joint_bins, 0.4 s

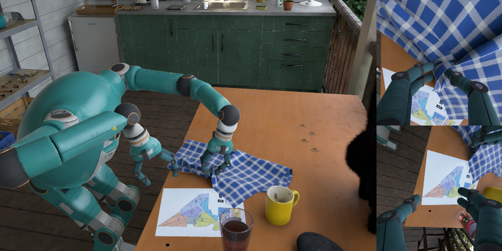R joints 121 107 -69 131 105 -78 31, 440 -274 149, 27 15 -95, 87 39 31, 72, tips 0 -45 146, 12 44 147, -12 44 147. L joints 123 22 -76 49 -75 93 76, 567 -68 27, -23 -11 -97, 90 36 -25, 19, tips 0 18 144, 12 -18 146, -12 -18 146. Torso joints 310. Camera 736 -1013 783, -22 83 -50, 97 24 -4

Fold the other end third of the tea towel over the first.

128 128 128 128 128 128 128 146 128 128 128 128 128 128 128 128 128 130 132 123 142 119 121 137 0 128 106 117 128 146 121 128 146 121 128
